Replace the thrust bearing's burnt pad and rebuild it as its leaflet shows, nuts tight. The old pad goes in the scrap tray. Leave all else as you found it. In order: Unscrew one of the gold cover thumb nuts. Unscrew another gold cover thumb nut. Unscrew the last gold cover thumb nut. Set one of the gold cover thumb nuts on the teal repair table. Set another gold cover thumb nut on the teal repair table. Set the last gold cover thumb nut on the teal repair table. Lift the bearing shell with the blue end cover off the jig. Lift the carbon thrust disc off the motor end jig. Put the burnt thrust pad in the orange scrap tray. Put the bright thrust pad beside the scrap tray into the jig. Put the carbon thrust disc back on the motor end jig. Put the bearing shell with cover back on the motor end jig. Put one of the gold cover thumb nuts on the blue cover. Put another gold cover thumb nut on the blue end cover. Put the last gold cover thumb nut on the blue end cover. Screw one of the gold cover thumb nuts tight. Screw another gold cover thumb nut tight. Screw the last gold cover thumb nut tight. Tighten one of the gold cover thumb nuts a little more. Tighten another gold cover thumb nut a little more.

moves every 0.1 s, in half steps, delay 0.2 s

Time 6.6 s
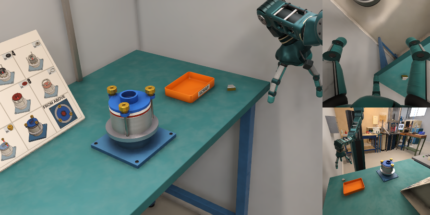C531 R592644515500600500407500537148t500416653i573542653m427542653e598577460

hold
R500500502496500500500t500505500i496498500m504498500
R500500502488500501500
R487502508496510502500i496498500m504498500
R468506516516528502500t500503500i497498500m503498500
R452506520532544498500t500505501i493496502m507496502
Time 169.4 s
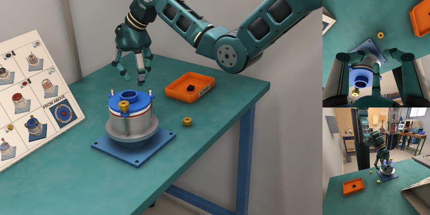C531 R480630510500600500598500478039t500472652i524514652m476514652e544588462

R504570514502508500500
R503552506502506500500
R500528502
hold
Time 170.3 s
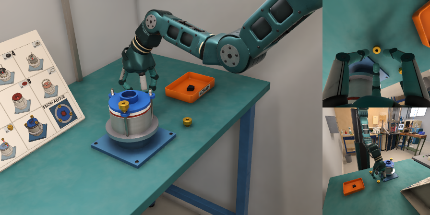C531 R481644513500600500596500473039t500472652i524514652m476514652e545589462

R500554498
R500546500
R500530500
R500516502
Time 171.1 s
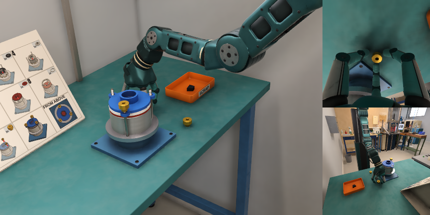C531 R481655513500600500596500473039t500472652i524514652m476514652e545588462

Rt500510500i491495500m509495500
Rt500511500i490494500m509495500
Rt500511500i490494500m510494500
Rt500502498i495497497m504497497
Rt500511493i483490488m516491489
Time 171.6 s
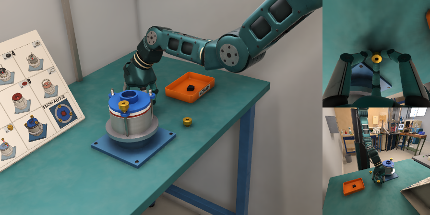C531 R481655513500600500596500473022t500481653i517510654m483510653e545588462

Rt500520487i472484479m527485480
R500500500t500522487i472484479m528484480
R500498500t500521488
R500496500
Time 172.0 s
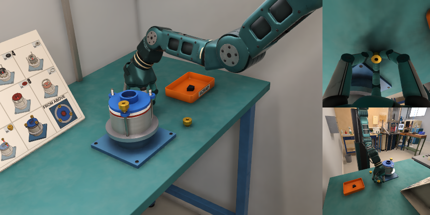C531 R481655513500600500596500473020t500482651i516509651m484509651e545588462

R500488502
R500478502
R498456498500492500500
R495426491500478500500
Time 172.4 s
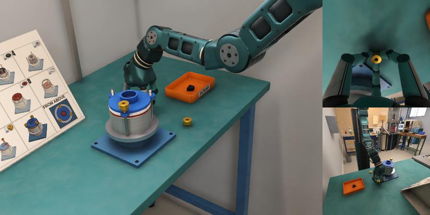C531 R481653513500600500596500473020t500482651i516509651m484509651e545589462

R489406479500464500500
R484400466500452500500
R474404451498444500500
R462410440498440500500
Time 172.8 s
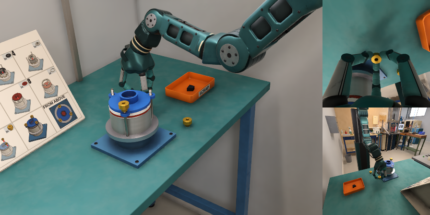C531 R480638510500600501600500490020t500482651i516509651m484509651e544588463

R457418431498440498500
R453424427500444498500
R455442427500452498500
R458462435498462500500
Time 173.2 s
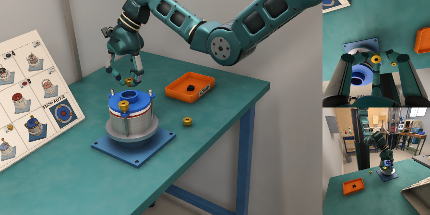C531 R472620498499600500595500531019t500482651i516509651m484509651e536582463

R470484451498474500500
R485502476
R497510494
R500510500
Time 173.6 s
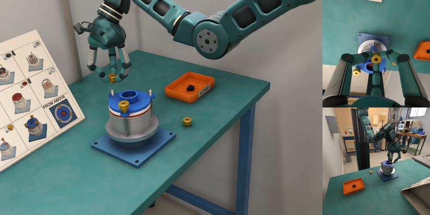C531 R464614486500600500584500553019t500482651i516509651m484509651e531579460

R500506500
R500504498
hold
hold
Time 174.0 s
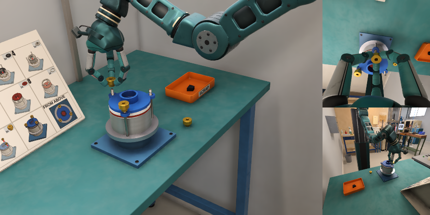C531 R464616486499600500585500553019t500482651i516509651m484509651e531579460

hold
hold
R500504498
R500508496
R501510496
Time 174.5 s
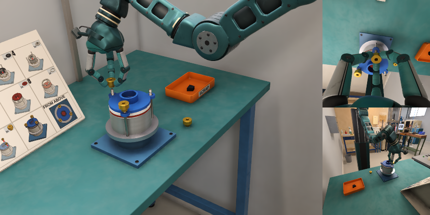C531 R464616486499600500585500553019t500482651i516509651m484509651e531579460

R502510498
R500510500
R498510502
hold
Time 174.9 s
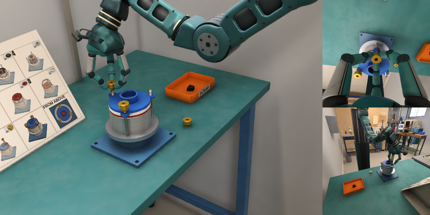C531 R464618485499600500585500553019t500482651i516509651m484509651e532580459

hold
hold
hold
hold
R500504500500514500500
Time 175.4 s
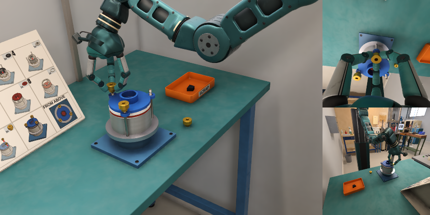C531 R464619485500600500585500553019t500482651i516509651m484509651e532580459

R500508500500530500500
R502508498500544500500
R502506498500556500500
R500502498500568500500
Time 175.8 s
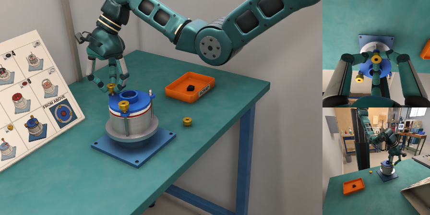C531 R464620485500600500593500537020t500482651i516509651m484509651e533583457

R500502498500570500500
R500500498500546500500
hold
hold
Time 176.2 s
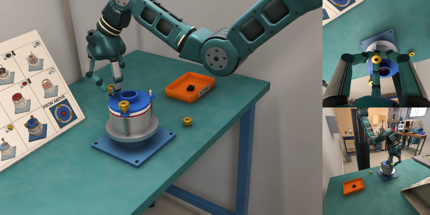C531 R464620485500600500600500494019t500482651i516509651m484509651e535586453

R500500496
hold
R500498498
R500496498
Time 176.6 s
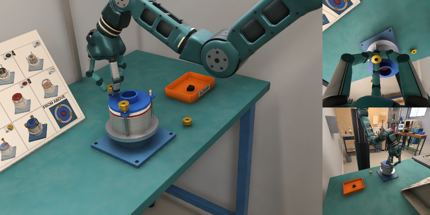C531 R464620485500600500600500494019t500482651i516509651m484509651e535586453

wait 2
Rt500511495i485492492m514491492
Rt500501500i499500500m501500500
Rt500499500i501500500m499500500
R500498500t500499500i501500500m499501500
Rt500498499i501500499m499501499
R500498500500502500500t500498499i501501499m498501499
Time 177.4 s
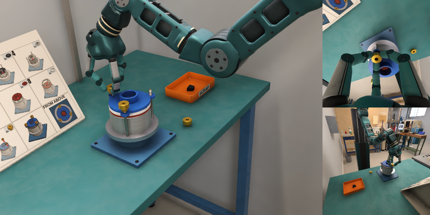C531 R464620485500600500600500494025t500480652i518511652m482510652e535586453

Rt500494500i505503499m495503500
Rt500494501i506503500m495503501
hold
Rt500497501i502501501m497502501
R500498500
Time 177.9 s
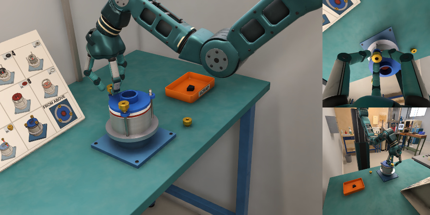C531 R464620485500600500600500493035t500474651i523513651m478513652e535586453

R500492500
R500490500
hold
R500498500
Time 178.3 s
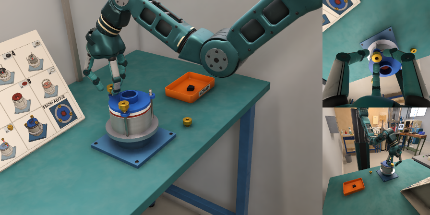C531 R464619485500600500600500493039t500472652i524514652m476514652e534586453

hold
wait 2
R500482500
R506466501
R533456508500504500500
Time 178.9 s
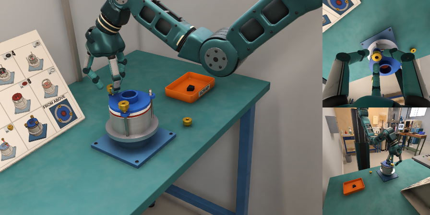C531 R464618485500600500600500493039t500472652i524514652m476514652e534586453

R566462512500508500500
R591484517500512500500
R605506521500514498500
R609524521500514498500
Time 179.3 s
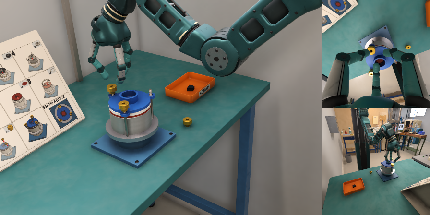C531 R473610487499600501599501490039t500472652i524514652m476514652e539589454

R605532521500516498500
R601540520500516498500
R597546520500516498500
R587562517500516498500
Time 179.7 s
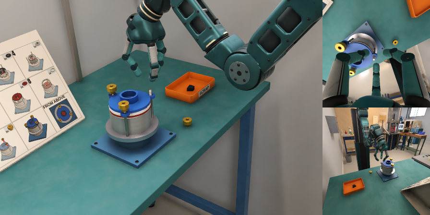C531 R495615491499600501598501479039t500472652i524514652m476514652e554598452

R572576513500516498500
R553588507500514500500
R535592506500512500500
R519576504500508500500
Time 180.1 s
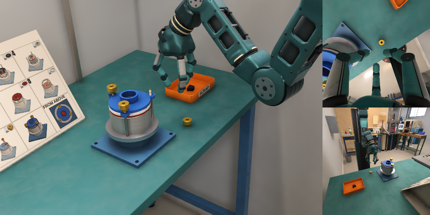C531 R513631494499600500594501467039t500472652i524514652m476514652e567605444

R508554501
R502528500502502500500
R500512500
R498500500500500500500
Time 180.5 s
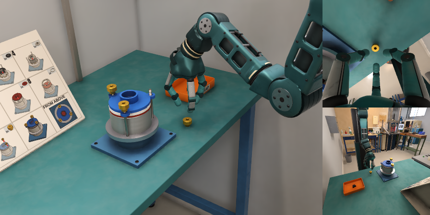C531 R515643494500600500593500463039t500472652i524514652m476514652e572606439

hold
hold
R500500500
hold
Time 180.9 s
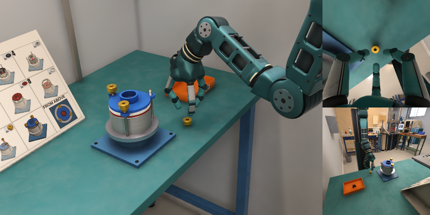C531 R515643494500600500593500463039t500472652i524514652m476514652e571606440

hold
R502520498
R501540496
R500550496
R498546500
R498534500
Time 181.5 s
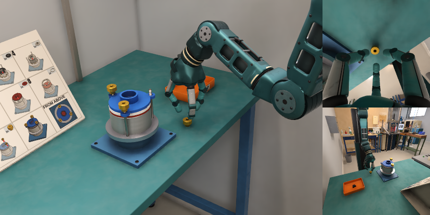C531 R515648494500600500593500463039t500472652i524514652m476514652e573607438

R498520500
R500508500
hold
hold
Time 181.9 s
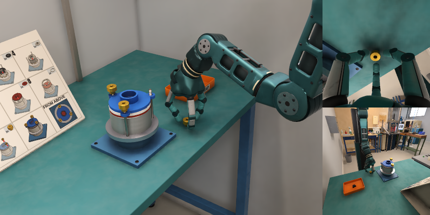C531 R515655494500600500593500463039t500472652i524514652m476514652e573607437

hold
Rt500505500i496497500m504497500
Rt500511500i491495500m509495500
Rt500511500i490494500m510494500
Rt500511500i490494500m510494500
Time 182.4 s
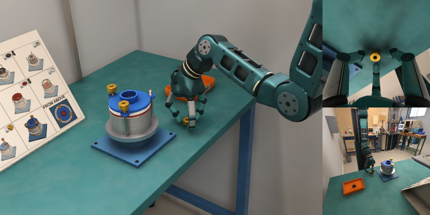C531 R515655494500600500593500463035t500475652i522513652m477513652e573607437

Rt500503498i494497497m504497497
Rt500512493i483490489m515492490
Rt500518489i477486483m521488484
Rt500516491i479488486m518489488
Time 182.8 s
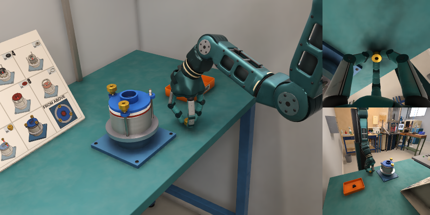C531 R515655494500600500593500463022t500481653i517510653m484509653e573607437

R498498500i480488487
R498496502
R498488502
R500480502
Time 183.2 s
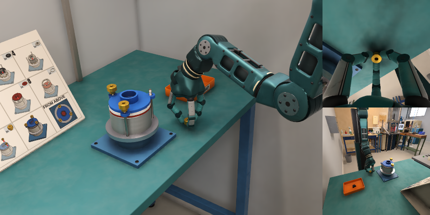C531 R515655494500600500593500463020t500482651i517510652m485509651e573607437

R498456500500492500500
R492426501500478500500
R484402498500464500500t500516491i479487486m519489488
R475392493500452500500t500519489i476486483m521488486
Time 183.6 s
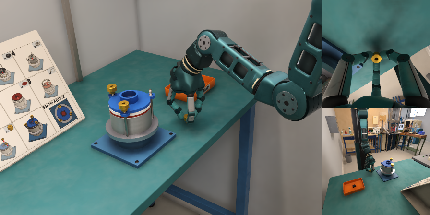C531 R514646494499600500595501469020t500482651i517510652m485509651e571606440

R462396485500444498500t500521488i473484481m524486484
R449406476500442498500t500522487i472483479m525485482
R436416468498442498500i472483480
R424424459498444500500i473483480
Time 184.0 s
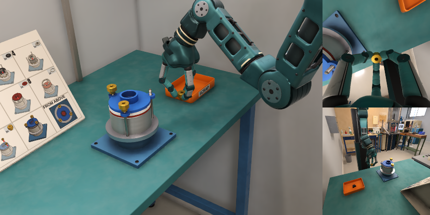C531 R508627492500600501600500500020t500482651i516509651m485509651e562602450

R424442459498450500500
R431468464500462500500
R451492476500476500500
R476506489
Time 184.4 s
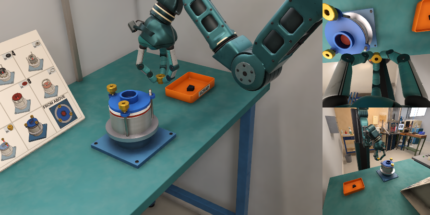C531 R494613485500600501593500537019t500482651i516509651m485509651e548594455

R496510497
R502508500
R502506500
hold
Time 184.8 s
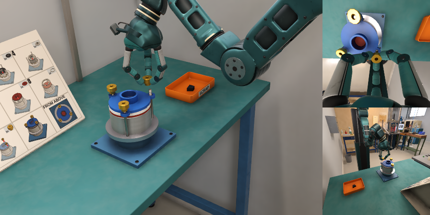C531 R489614482500600501590500544019t500482651i516509651m485509651e547593455

R500502500
hold
hold
hold
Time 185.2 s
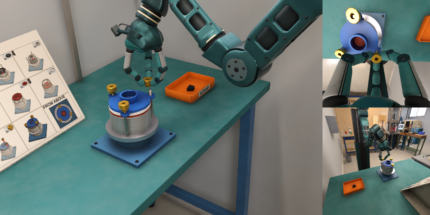C531 R489615482500600501590500544019t500482651i516509651m485509651e547594455

R502504500498498500500t500521488i472483479m525485483
R504508500
R504512501
R504512501
R502510502
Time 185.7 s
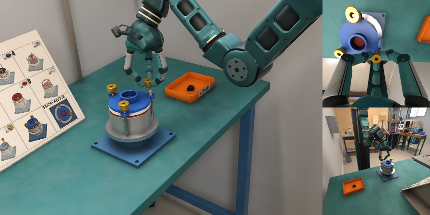C531 R489616482500600500590501544019t500482651i516509651m485509651e548594454

R500508502
hold
hold
hold
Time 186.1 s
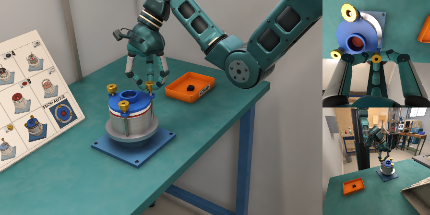C531 R490618482500600500590500544019t500482651i516509651m485509651e549595454

R499504504500514500500i473483479
R499510504500530500500i473483479
R499510504502546500500i473483480
R498508502502556500500i473483480
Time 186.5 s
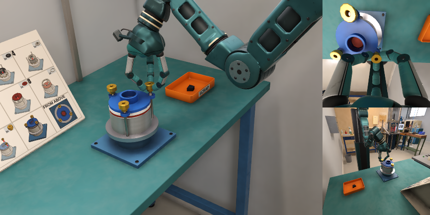C531 R490619483500600499592500539019t500482651i516509651m485509651e549595453

R498504502502568500500i473483480m525485483
R498504502500570500500i473483480
R497500504500548502500i473483480
R497500504i473483480
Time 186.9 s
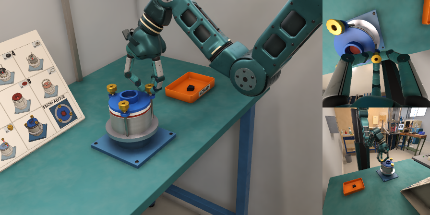C531 R490620482500600500600500498019t500482651i516509651m484509651e551598448

Ri473483480
Ri473483480
Rt500516492i479486486m520488488
Rt500506498i492495497m507496497
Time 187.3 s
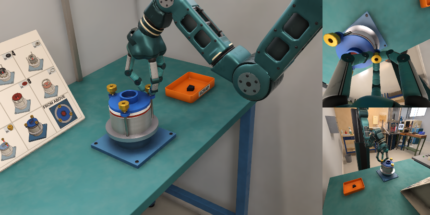C531 R490620482500600500599500483020t500482651i516509651m484509651e552599447

R497496504502498500500t500499500i501500500m499500500
R496476502t500499500
R496454502t500498499i501501499m499500499
R504450500498502496500t500498499i501501499m500500499
R512464497497504492500t500493500i506503500m495503500
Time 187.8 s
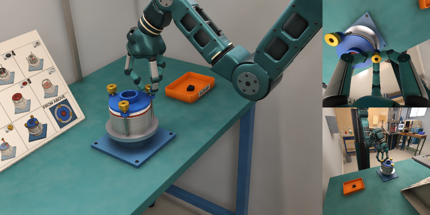C531 R489617483500600501599501484023t500481651i517510651m482511652e550597449

R521478493497506490500t500487501i511506501m489506501
R525484491497506490500t500483501i515509501m485509501
R529490492497506490500t500481501i517510501m483510501
R530494494499508488500t500481501i517510501m483510501
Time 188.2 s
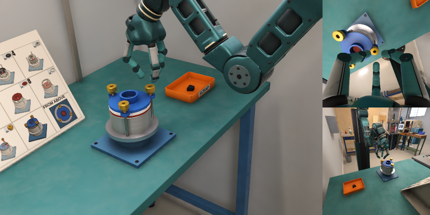C531 R493610482505600498598495480046t500468652i527515652m473515652e547595451

R531502492499508490500t500481500i517510500m483510500
R529506488499506492500t500482500i517510500m483510500
R523516491499506490500t500482500i517510500m483510500
R512524497499504490500t500482500i516509500m484509500
